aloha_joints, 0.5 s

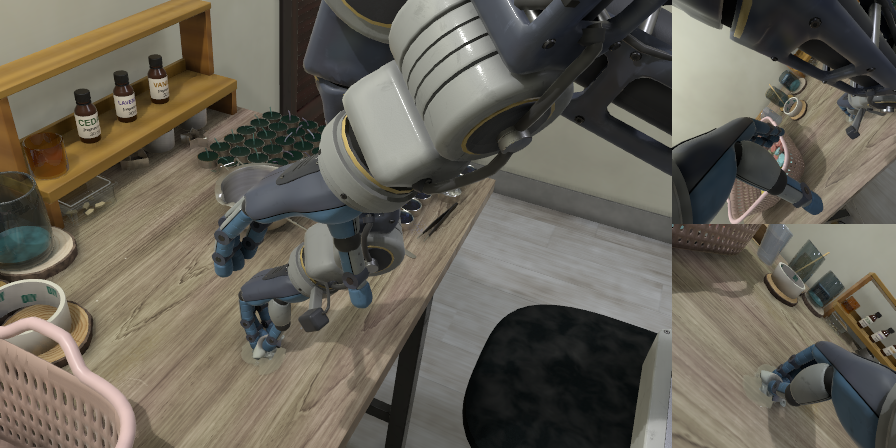R joints -9 63 -20 116 150 41 -142, 691 -161 14, 0 10 -99, 100 0 0, 0, tips 13 34 104, 18 46 106, 3 45 105, -10 40 102. L joints -57 12 -30 138 83 -11 -58, 569 -24 275, 0 0 -100, -100 0 0, 81, tips 13 10 103, 18 -89 104, 3 -89 105, -11 -90 102. Torso joints 579. Camera 394 295 584, 34 -73 -59, -89 -45 5
[-0.989, 0.205, -0.521, 2.411, 1.456, -0.196, -1.005, 1.00, 0.013, 0.010, 0.103, 0.018, -0.089, 0.104, 0.003, -0.089, 0.105, -0.011, -0.090, 0.102, -0.160, 1.098, -0.355, 2.030, 2.622, 0.721, -2.482, 0.00, 0.013, 0.034, 0.104, 0.018, 0.046, 0.106, 0.003, 0.045, 0.105, -0.010, 0.040, 0.102, 0.579]

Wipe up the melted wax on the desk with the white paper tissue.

[-0.987, 0.207, -0.519, 2.411, 1.443, -0.196, -0.991, 1.00, 0.013, 0.010, 0.103, 0.018, -0.089, 0.104, 0.003, -0.089, 0.105, -0.011, -0.090, 0.102, -0.181, 1.091, -0.325, 2.029, 2.677, 0.697, -2.513, 0.01, 0.014, 0.044, 0.100, 0.017, 0.038, 0.103, 0.003, 0.042, 0.104, -0.010, 0.040, 0.102, 0.580]
